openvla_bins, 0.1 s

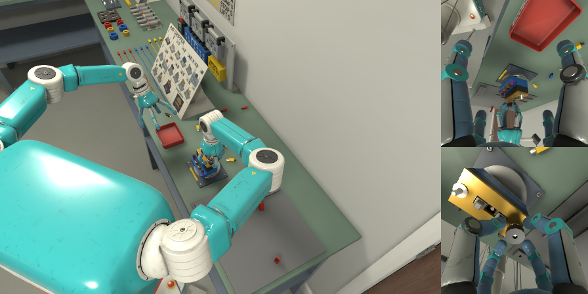R -36 52 1176, -3 63 77, 38 72 -58, 34, tips 0 -24 123, 24 0 123, 0 24 123, -24 0 123. L -255 -115 1231, 34 76 55, -15 -53 83, 126, tips 0 73 123, 73 0 123, 0 -73 123, -73 0 123. Base. Camera 1057, 3 -63 -77

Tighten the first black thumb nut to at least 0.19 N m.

128 128 128 128 132 134 55 128 130 128 126 128 128 128 126 128 130 128 128 128 128 128 128 128 128 255 128 128 128 128 128 128 128 128 128 128 128 128 128 128 128
